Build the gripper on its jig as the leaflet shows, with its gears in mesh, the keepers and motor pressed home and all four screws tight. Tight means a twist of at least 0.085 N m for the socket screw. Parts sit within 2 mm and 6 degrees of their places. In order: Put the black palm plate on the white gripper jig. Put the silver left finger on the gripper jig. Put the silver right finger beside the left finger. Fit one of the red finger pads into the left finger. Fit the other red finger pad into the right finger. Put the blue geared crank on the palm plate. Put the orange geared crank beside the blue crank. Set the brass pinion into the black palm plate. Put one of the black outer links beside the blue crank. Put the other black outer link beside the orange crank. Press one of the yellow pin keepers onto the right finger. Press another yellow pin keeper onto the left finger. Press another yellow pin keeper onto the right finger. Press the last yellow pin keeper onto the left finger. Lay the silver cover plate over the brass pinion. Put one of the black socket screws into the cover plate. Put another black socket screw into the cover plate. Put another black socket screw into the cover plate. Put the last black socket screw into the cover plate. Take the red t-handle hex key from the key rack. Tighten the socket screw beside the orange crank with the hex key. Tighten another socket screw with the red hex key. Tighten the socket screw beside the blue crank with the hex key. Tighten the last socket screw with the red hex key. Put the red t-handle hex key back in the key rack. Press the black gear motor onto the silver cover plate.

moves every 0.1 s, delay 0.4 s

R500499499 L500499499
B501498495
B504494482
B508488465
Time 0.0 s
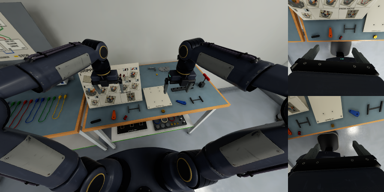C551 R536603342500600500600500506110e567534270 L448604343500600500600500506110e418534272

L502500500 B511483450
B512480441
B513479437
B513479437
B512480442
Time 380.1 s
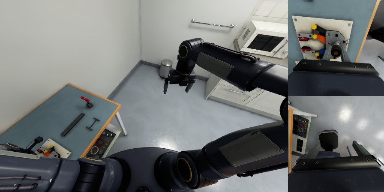C551 R536603342500600500600500506110e567534271 L347676273499600500589500455029e384549258

L500501499
hold
hold
L501503499
L501506499
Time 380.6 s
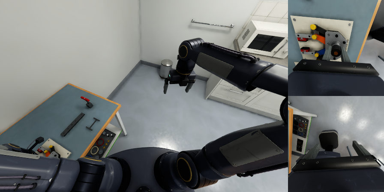C551 R536603342500600500600500506110e567534271 L347677273500600500589500455029e383550258

L501508499
L501510499
hold
hold
hold
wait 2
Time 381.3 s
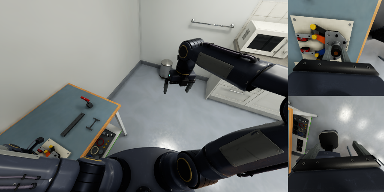C551 R536603342500600500600500506110e566534271 L347677273499600500589501455029e382551258

hold
L501505499
L501500499
L501498499
hold
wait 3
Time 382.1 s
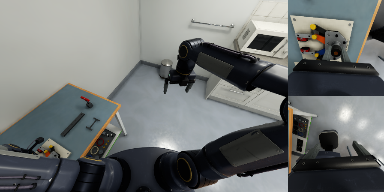C551 R536603342500600500600500506110e567534271 L347677273499600500589501455029e383550258

hold
hold
hold
L501499499500500500510
L501500499500500500509
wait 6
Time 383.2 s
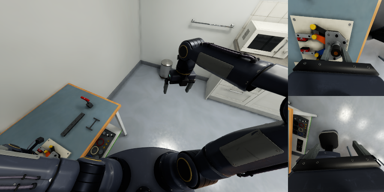C551 R536603342500600500600500506110e567534271 L347677273499600500589501455038e383550258

L501489500
L501478500
L502471501
L506467504500500500532
L517464514
L530461524
L539464531
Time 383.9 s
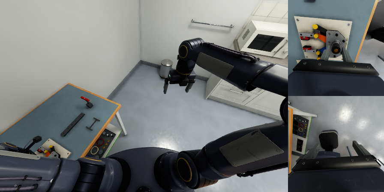C551 R536603342500600500600500506110e567534271 L347669273499600500589501455038e388546257

L543470535
L543473536
L541475535
L536482530
L529491523
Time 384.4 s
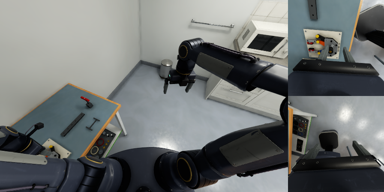C551 R536603342500600500600500506110e567534271 L363651286499600500589501455062e406535253

L519500516
L510507508
L504507502
hold
hold
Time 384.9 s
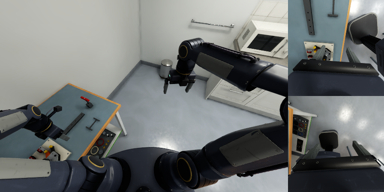C551 R536603342500600500600500506110e567534271 L381643301499600500589501455070e411533250

hold
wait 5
L501500499500500499500
hold
L500499499
hold
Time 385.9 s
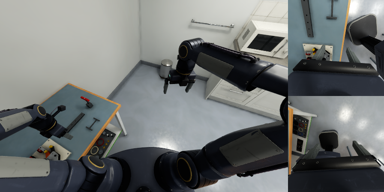C551 R536603342500600500600500506110e567534271 L382645301499600500589500455070e410534250

hold
hold
hold
hold
hold
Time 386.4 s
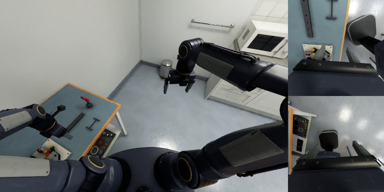C551 R536603342500600500600500506110e567534271 L382645301500600500589500455070e410534251

hold
hold
hold
hold
hold
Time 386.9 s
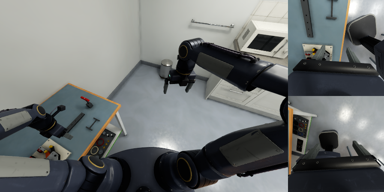C551 R536603342500600500600500506110e567534271 L382645301500600500589500455070e410534251

done
